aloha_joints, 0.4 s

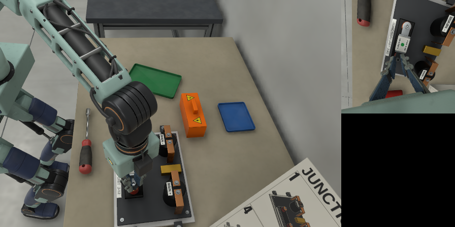R joints 28 42 -13 71 10 68 -169, 519 -348 72, 0 0 -100, 79 62 0, 16. Torso joints 296. Camera 555 -621 674, 7 63 -77, 100 0 9
[0.486, 0.738, -0.227, 1.244, 0.168, 1.179, -2.955, 0.12, 0.296]

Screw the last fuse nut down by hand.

[0.489, 0.737, -0.226, 1.245, 0.167, 1.179, -2.959, 0.00, 0.296]
